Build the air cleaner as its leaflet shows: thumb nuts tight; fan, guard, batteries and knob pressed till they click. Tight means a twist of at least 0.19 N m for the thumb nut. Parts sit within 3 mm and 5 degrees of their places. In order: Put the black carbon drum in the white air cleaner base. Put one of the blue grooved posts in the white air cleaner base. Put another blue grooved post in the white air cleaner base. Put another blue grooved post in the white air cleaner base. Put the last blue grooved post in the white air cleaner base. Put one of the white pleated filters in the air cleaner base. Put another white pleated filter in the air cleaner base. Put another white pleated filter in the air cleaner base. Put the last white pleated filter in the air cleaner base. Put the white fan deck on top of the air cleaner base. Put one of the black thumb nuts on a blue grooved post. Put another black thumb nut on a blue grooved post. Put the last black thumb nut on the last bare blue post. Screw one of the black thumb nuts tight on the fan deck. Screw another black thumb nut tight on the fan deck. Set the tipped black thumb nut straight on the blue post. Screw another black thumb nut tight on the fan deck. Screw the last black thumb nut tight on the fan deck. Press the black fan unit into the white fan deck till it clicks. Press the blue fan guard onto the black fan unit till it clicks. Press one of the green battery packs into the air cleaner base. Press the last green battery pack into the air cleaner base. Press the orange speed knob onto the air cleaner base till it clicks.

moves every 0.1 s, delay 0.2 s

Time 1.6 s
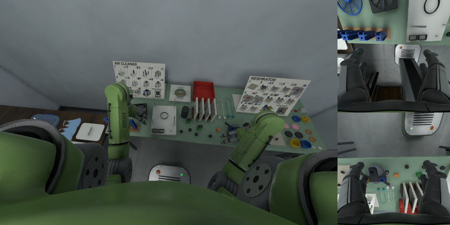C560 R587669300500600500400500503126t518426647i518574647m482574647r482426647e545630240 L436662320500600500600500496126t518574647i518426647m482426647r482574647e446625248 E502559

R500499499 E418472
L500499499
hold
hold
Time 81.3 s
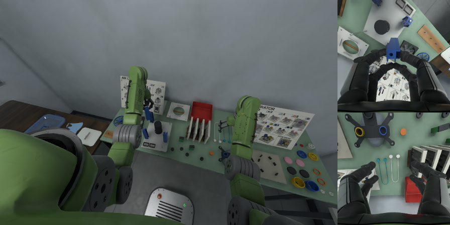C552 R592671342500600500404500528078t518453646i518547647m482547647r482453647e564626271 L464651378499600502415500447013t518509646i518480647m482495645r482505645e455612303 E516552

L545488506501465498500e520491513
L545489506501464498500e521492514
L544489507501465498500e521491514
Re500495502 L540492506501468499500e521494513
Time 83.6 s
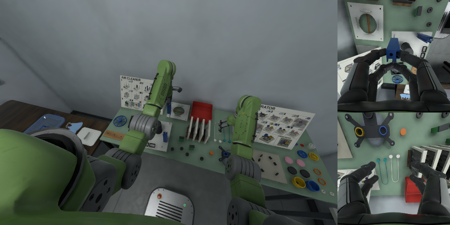C552 R592670342500600500404500528078t518453646i518547647m482547647r482453647e564625271 L493648383500600503479503402013t518509646i518480647m482495645r482505645e470608311 E516552

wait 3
L499501498
L499503498
L499505498
L499505498
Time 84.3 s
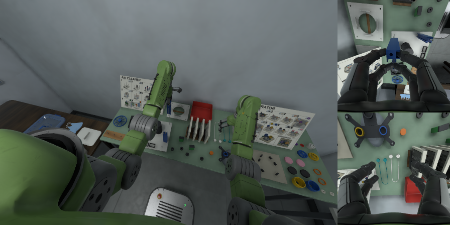C552 R592670342500600500404500528078t518453646i518547647m482547647r482453647e564625271 L493649383500600503479503402013t518509646i518480647m482495645r482505645e470609310 E516552

L499505498
L499506498
L499508499
L499510499499500501500
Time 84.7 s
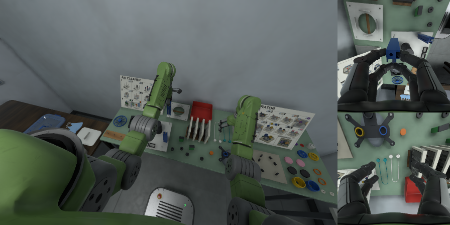C552 R592670342500600500404500528078t518453646i518547647m482547647r482453647e564625272 L493650383500600504479504402013t518509646i518480646m482495645r482505645e470610310 E516552

L499512499
L499514499
Lt500480490
hold
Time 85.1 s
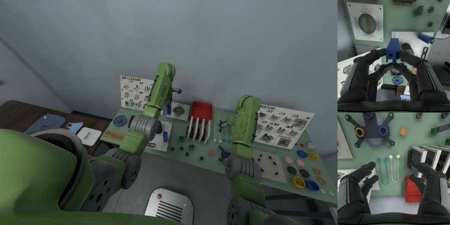C552 R592670342500600500404500528078t518453646i518547647m482547647r482453647e564625272 L493652384500600503479503402013t518509646i518480646m482495645r482505645e470611311 E516552

hold
hold
L500502496
L501500495
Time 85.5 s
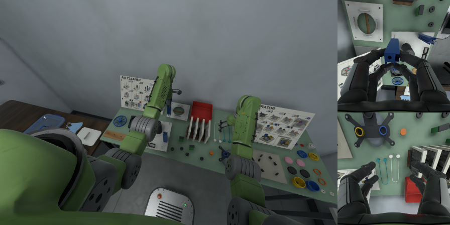C552 R592670342500600500404500528078t518453646i518547647m482547647r482453647e564625272 L493653384500600503479503402012t518508645i518480646m482495645r482505645e470611311 E516552

L500500497
L498501500
L496501502
L496501502
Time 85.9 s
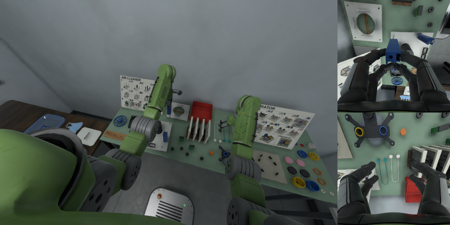C552 R592670342500600500404500528078t518453646i518547647m482547647r482453647e564625272 L493653383500600503479503402013t518509646i518480646m482495645r482505645e470611310 E516552

L498502499
L500503497
hold
hold
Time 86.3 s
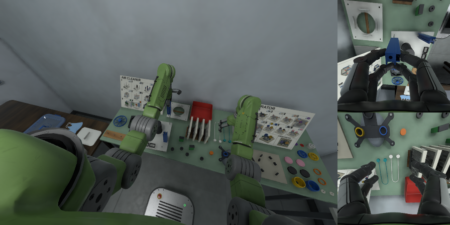C552 R592670342500600500404500528078t518453646i518547647m482547647r482453647e564625272 L493653383500600503479503402013t518509646i518480646m482495645r482505645e470611311 E516552

hold
L497501497
L496500497
L498500498
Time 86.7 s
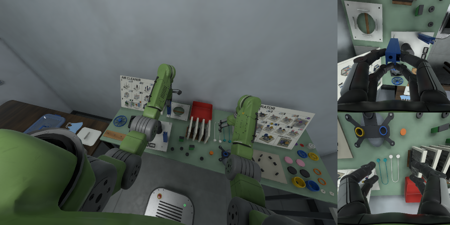C552 R592670342500600500404500528078t518453646i518547647m482547647r482453647e564625272 L492653383500600503479503402013t518509646i518480646m482495645r482505645e469611310 E516552

L501500499
L503500500
L504500500
L501502499
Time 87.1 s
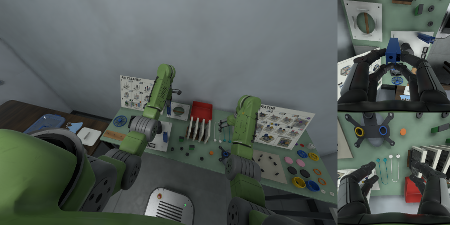C552 R592670342500600500404500528078t518453646i518547647m482547647r482453647e564625271 L493652383499600503479503402013t518509646i518480646m482495645r482505645e470611310 E516552

L498503498
L496503498
hold
hold
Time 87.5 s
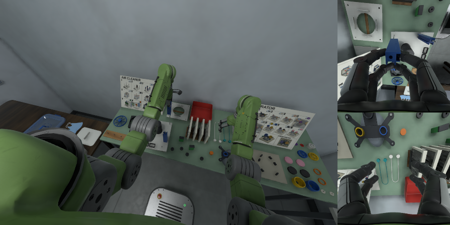C552 R592670342500600500404500528078t518453646i518547647m482547647r482453647e564625272 L493653383500600503479503402013t518509646i518480646m482495645r482505645e470611311 E516552

hold
L501501500
L502500500
hold
L497500498
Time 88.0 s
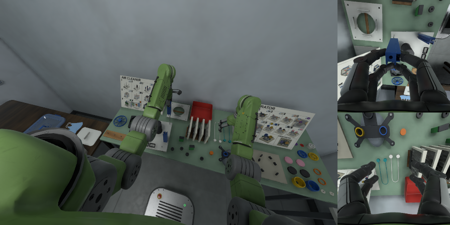C552 R592670342500600500404500528078t518453646i518547647m482547647r482453647e564625272 L493653383500600503479503402013t518509646i518480646m482495645r482505645e470611311 E516552

L494500496
L494501496
L497502498
L501502500
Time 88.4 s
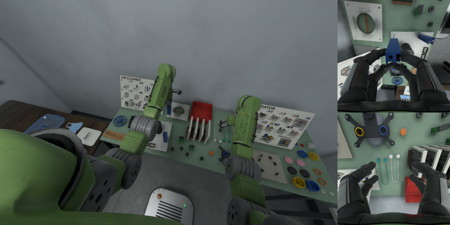C552 R592670342500600500404500528078t518453646i518547647m482547647r482453647e564625271 L492652383499600503479503402013t518509646i518480646m482495645r482505645e469611310 E516552

L502502500
hold
hold
hold
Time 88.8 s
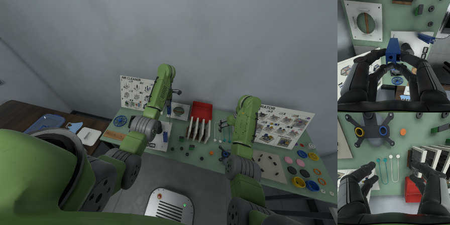C552 R592670342500600500404500528078t518453646i518547647m482547647r482453647e564625272 L493653383500600503479503402013t518509646i518480646m482495645r482505645e470611311 E516552

L497501500
L496500501
L498500500
L501500498
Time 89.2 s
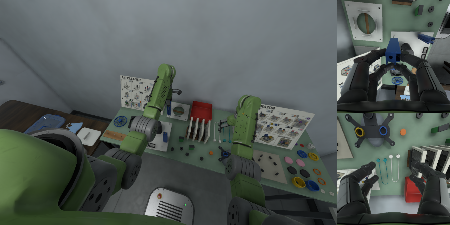C552 R592670342500600500404500528078t518453646i518547647m482547647r482453647e564625272 L492653384500600503479503402013t518509646i518480646m482495645r482505645e469611311 E516552

L503500495
L503500494
L501501497
L498502500
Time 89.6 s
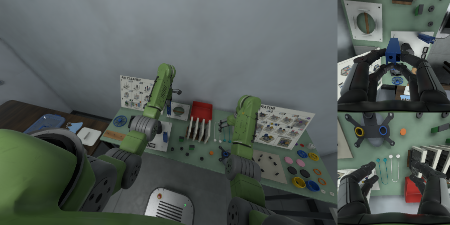C552 R592670342500600500404500528078t518453646i518547647m482547647r482453647e564625271 L493652383499600503479503402013t518509646i518480646m482495645r482505645e470611310 E516552

L497502501
hold
hold
hold
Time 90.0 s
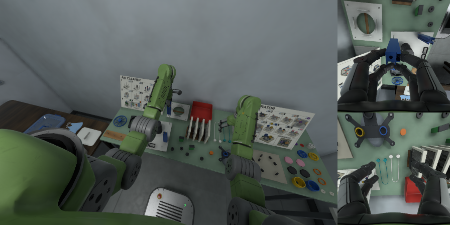C552 R592670342500600500404500528078t518453646i518547647m482547647r482453647e564625272 L493653383500600503479503402013t518509646i518480646m482495645r482505645e470611311 E516552

L500501497
L502500495
L501500497
L498500500
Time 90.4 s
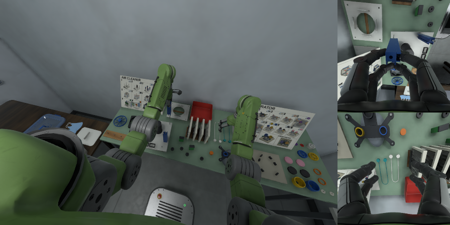C552 R592670342500600500404500528078t518453646i518547647m482547647r482453647e564625272 L493652383500600503479503402013t518509646i518480646m482495645r482505645e470612310 E516552

L495500503
L494500504
L497501501
L501502497
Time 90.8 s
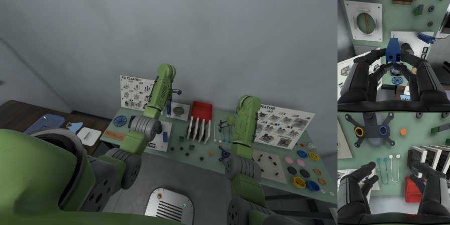C552 R592670342500600500404500528078t518453646i518547647m482547647r482453647e564625272 L492652384499600503479503402013t518509646i518480646m482495645r482505645e469611311 E516552

L502502496
L501502497
hold
hold
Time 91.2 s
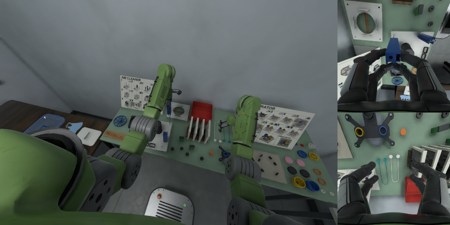C552 R592670342500600500404500528078t518453646i518547647m482547647r482453647e564625272 L493653383500600503479503402013t518509646i518480646m482495645r482505645e470611311 E516552

L497501497
L495500496
L497500497
L502500500
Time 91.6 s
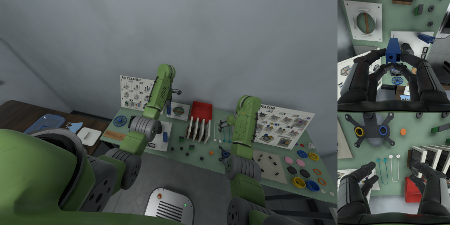C552 R592670342500600500404500528078t518453646i518547647m482547647r482453647e564625272 L492653383500600503479503402013t518509646i518480646m482495645r482505645e469612310 E516552

L505500501
L506500502
L502501500
L497502498
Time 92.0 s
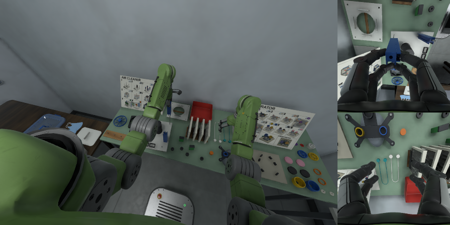C552 R592670342500600500404500528078t518453646i518547647m482547647r482453647e564625272 L494652384499600503479503402013t518509646i518480646m482495645r482505645e470611311 E516552

L495502497
hold
hold
hold
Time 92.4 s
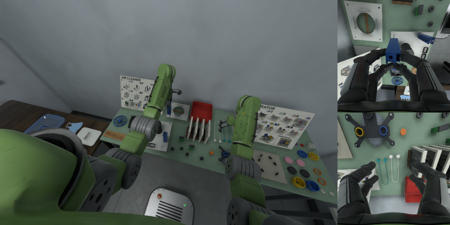C552 R592670342500600500404500528078t518453646i518547647m482547647r482453647e564625272 L493653383500600503479503402013t518509646i518480646m482495645r482505645e470611311 E516552

L500500499
L500498498
L500496498t500479488
L499495499
L499494499
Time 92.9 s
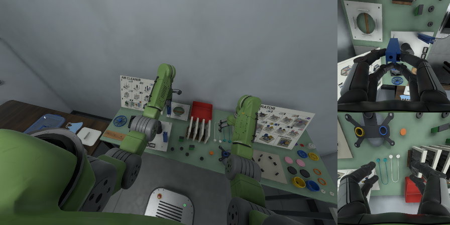C552 R592670342500600500404500528078t518453646i518547647m482547647r482453647e564625271 L493652383499600503479503402013t518509646i518480646m482495645r482505645e470611310 E516552

L499494498
L499495498
hold
hold
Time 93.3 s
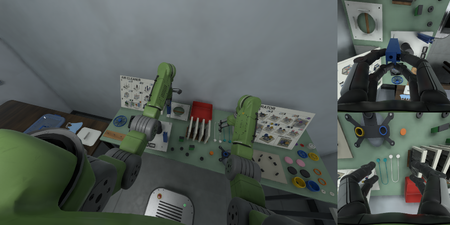C552 R592670342500600500404500528078t518453646i518547647m482547647r482453647e564625271 L493650383499600503479503402013t518509646i518480646m482495645r482505645e470610310 E516552

hold
hold
L500500499499499500500
L501501500
L501501500499499500500
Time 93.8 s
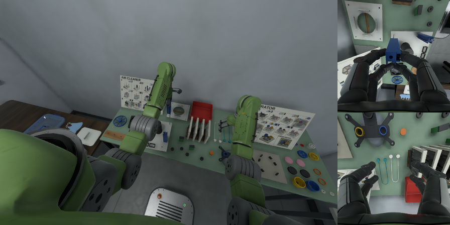C552 R592670342500600500404500528078t518453646i518547647m482547647r482453647e564625271 L493651383499600502480502402013t518509646i518480646m482495645r482505645e470610311 E516552

hold
hold
hold
hold
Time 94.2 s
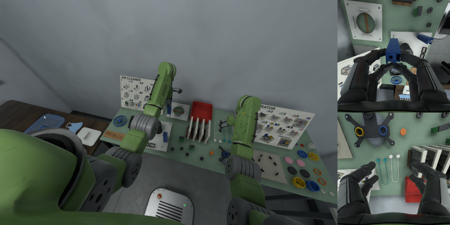C552 R592670342500600500404500528078t518453646i518547647m482547647r482453647e564625271 L493651383499600501481501402013t518509646i518480646m482495645r482505645e470609311 E516552

L499501498
L499503498
L499504498
L499504499
L499503499
L500502499
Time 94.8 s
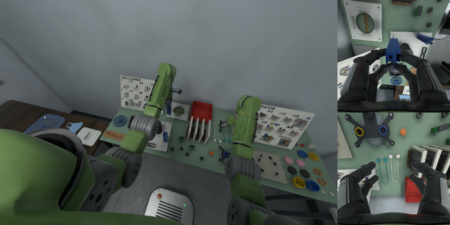C552 R592670342500600500404500528078t518453646i518547647m482547647r482453647e564625271 L493653383499600501481501402013t518509646i518480646m482495645r482505645e470611311 E516552

hold
hold
L499499498
hold
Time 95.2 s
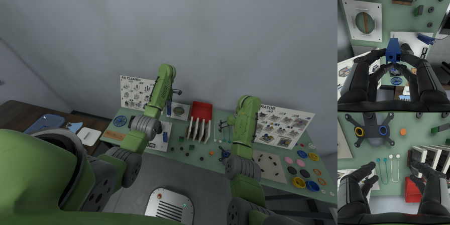C552 R592670342500600500404500528078t518453646i518547647m482547647r482453647e564625271 L493654383499600501481501402013t518509646i518480646m482495645r482505645e470611311 E516552

hold
L499501499
L499503499
L499504498
L499504498
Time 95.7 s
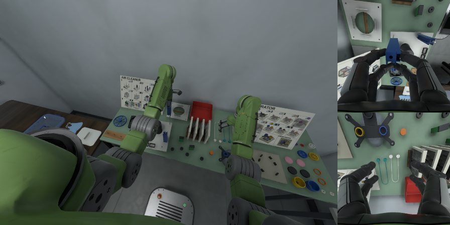C552 R592670342500600500404500528078t518453646i518547647m482547647r482453647e564625271 L493655383499600501481501402013t518509646i518480646m482495645r482505645e470612311 E516552

L499504499
L500503499
hold
L499502498
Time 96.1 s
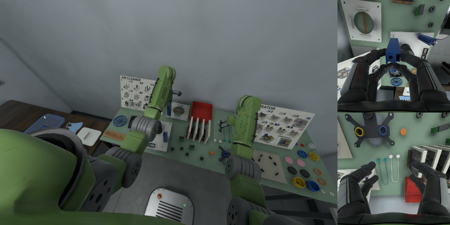C552 R592670342500600500404500528078t518453646i518547647m482547647r482453647e564625271 L493656383499600502481501402013t518509646i518480646m482495645r482505645e470613311 E516552

hold
hold
L501501497
L502500496
L500500497
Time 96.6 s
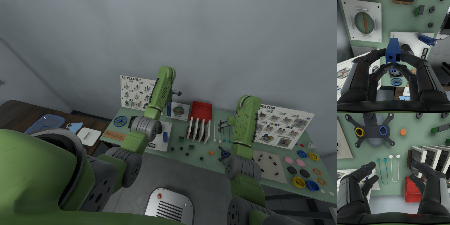C552 R592670342500600500404500528078t518453646i518547647m482547647r482453647e564625272 L493656383499600502481502402013t518509646i518480646m482495645r482505645e470613311 E516552

L498500500
L496500502
L496500502
L498501499
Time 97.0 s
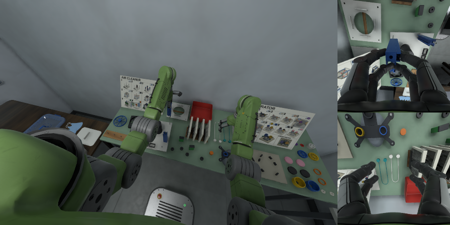C552 R592670342500600500404500528078t518453646i518547647m482547647r482453647e564625271 L493656383499600502481501402013t518509646i518480646m482495645r482505645e470613311 E516552

L501501497
hold
hold
hold
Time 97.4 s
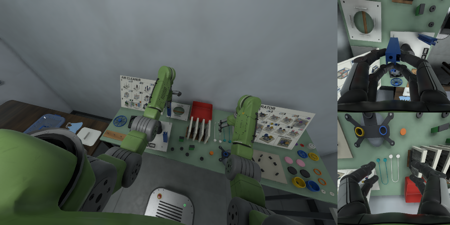C552 R592670342500600500404500528078t518453646i518547647m482547647r482453647e564625271 L493657383499600501481501402013t518509646i518480646m482495645r482505645e470613311 E516552

hold
L500511499
L500524499e500507497
L499534498
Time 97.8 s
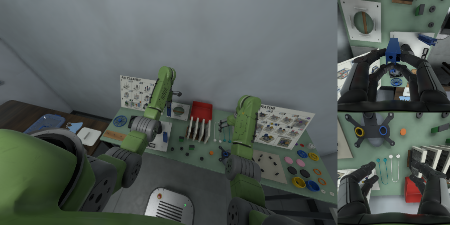C552 R592670342500600500404500528078t518453646i518547647m482547647r482453647e564625271 L493660383499600501481501402013t518509646i518480646m482495645r482505645e470614311 E516552

L499537498
L499539498
L499538499
L499536499
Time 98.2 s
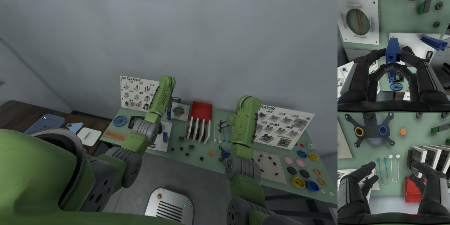C552 R592671342500600500404500528078t518453646i518547647m482547647r482453647e564625271 L493674383499600501481501402013t518509646i518480646m482495645r482505645e469620309 E516552

L499532499
L499525499
L499518499
L499509499
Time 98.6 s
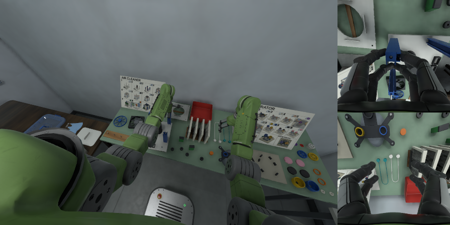C552 R592671342500600500404500528078t518453646i518547647m482547647r482453647e564625271 L493688383499600501481500402013t518509646i518480646m482495645r482505645e469623309 E516552

hold
hold
Lt500484492i500526489m500521488r500478487
Lt500494498i500509498m500508497r500492497
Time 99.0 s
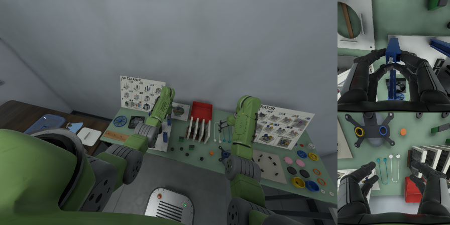C552 R592671342500600500404500528078t518453646i518547647m482547647r482453647e564625271 L493690383499600501481501402015t518510647i518479647m482494646r482506646e469624309 E516552

Lt500501500i500499500m500499500r500501500
Lt500501500i500499500r500501500
Lt500501499i500499499m500499499r500501499
Lt500502500i500498500m500498500r500502500
Lt500506500i500495500m500493500r500507500
Lt500514500i500489500m500485500r500516500
Lt500521500i500485500m500481501r500520501
Lt500517500m500483501r500517501
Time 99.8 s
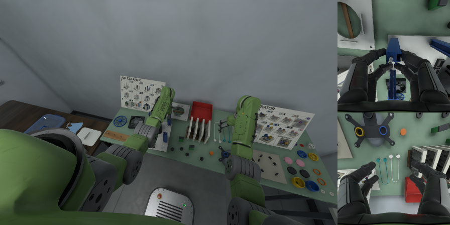C552 R592671342500600500404500528078t518453646i518547647m482547647r482453647e564625271 L493690383499600501481501402024t518515646i518475647m482489646r482511646e469624309 E516552

Lt500506500i500495500
Lt500499500i500501500
Li500503500
Li500504500
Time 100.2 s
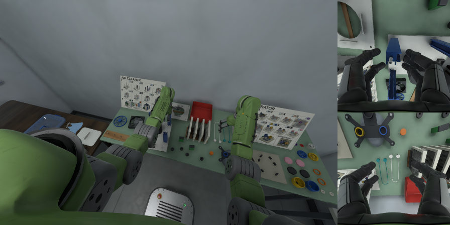C552 R592671342500600500404500528078t518453646i518547647m482547647r482453647e564625271 L493690383499600501481501402054t518533646i518463647m482470646r482530647e469624309 E516552

Li500504500
Li500504500
hold
L499497498
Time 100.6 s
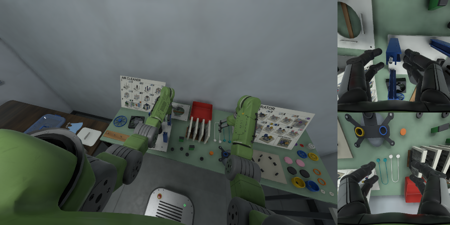C552 R592671342500600500404500528078t518453646i518547647m482547647r482453647e564625271 L493690383499600501481501402047t518531646i518468647m482469646r482531647e469624308 E516552

L500487498
L501475497500502500500
L504465491500508500500
L508462483499514500500
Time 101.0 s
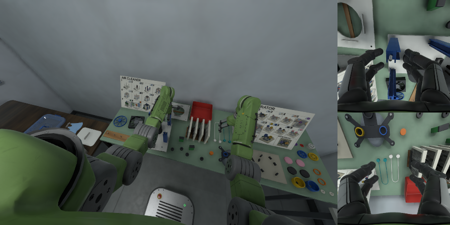C552 R592671342500600500404500528078t518453646i518547647m482547647r482453647e564625271 L493685383499600502480502402046t518531646i518469647m482469646r482531647e469623308 E516552

L514468475499522500500
L518477469498528500500
L519487466498530500500
L518492468498528500500
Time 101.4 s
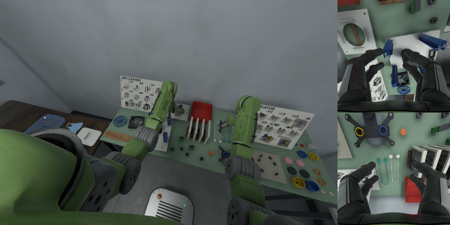C552 R592671342500600500404500528078t518453646i518547647m482547647r482453647e564625271 L499672372500600501448501414046t518531646i518469647m482469646r482531647e470623302 E516552

L511496479499518500500
hold
L500500498499502500500
hold
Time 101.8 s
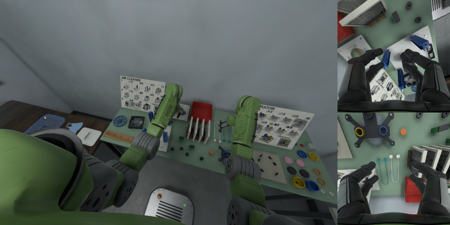C552 R592671342500600500404500528078t518453646i518547647m482547647r482453647e564625272 L503671366500600501432501427046t518531646i518469647m482469646r482531647e471624297 E516552

hold
B500499500
B501493500
B504480500
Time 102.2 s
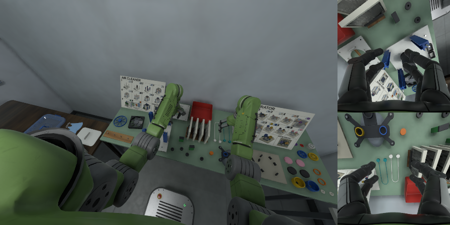C552 R592671342500600500404500528078t518453646i518547647m482547647r482453647e564625271 L503671366500600500431500428046t518531646i518469647m482469646r482531647e471624297 E516552

B507466500
B510455500
B511449500
B511447500
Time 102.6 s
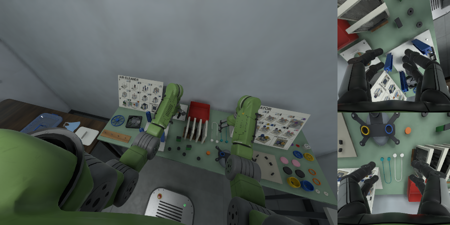C552 R594670342501600500404501528078t518453646i518547647m482547647r482453647e567625271 L505671366501600500431501428046t518531646i518469647m482469646r482531647e475624297 E516552

B510450500
B509459500
B507471500
B503485500
